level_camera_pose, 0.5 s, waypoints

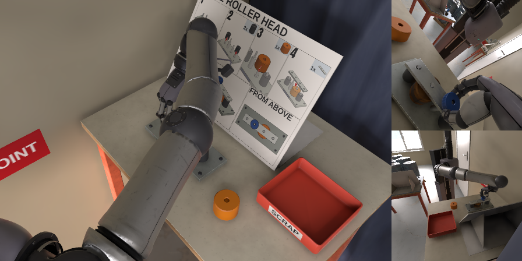R -47 661 639, 0 100 1, -71 1 -71, 30, tips 14 18 104, 20 61 105, 4 61 105, -8 36 46. Base. Camera 747, 0 75 67, 100 0 0
R488665410500600501429501429030t500500500i500500500m500500500r500500500 B500500500

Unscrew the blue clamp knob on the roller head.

R488665410500600500410500456034t500498500i500503500m500503500
